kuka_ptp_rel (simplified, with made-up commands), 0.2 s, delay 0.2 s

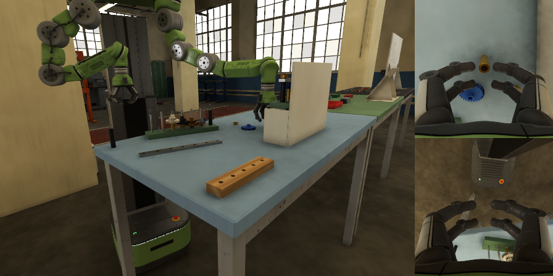R joints -75 -58 35 138 115 154 93, 111 -83 982, 0 0 -100, -12 99 0, 22, tips 18 -19 131, 18 19 130, -18 19 130, -18 -19 130. L joints 30 25 30 35 145 110 -72, 543 467 889, 0 0 -100, 99 -11 0, 27, tips 18 22 131, 18 -22 131, -18 -22 131, -18 22 131. Torso joints 807. Base. Camera 1320 -308 1118, -83 48 -27, 51 86 -3

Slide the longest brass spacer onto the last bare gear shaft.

L: GRIP(24.1)
L: SET_thumb({thumb_x 0.0, thumb_y -3.2, thumb_z 0.4})
L: SET_index({index_x 0.0, index_y 3.3, index_z -0.3})
L: SET_middle({middle_x 0.0, middle_y 2.8, middle_z -0.2})
L: SET_ring({ring_x 0.0, ring_y -3.3, ring_z -0.1})
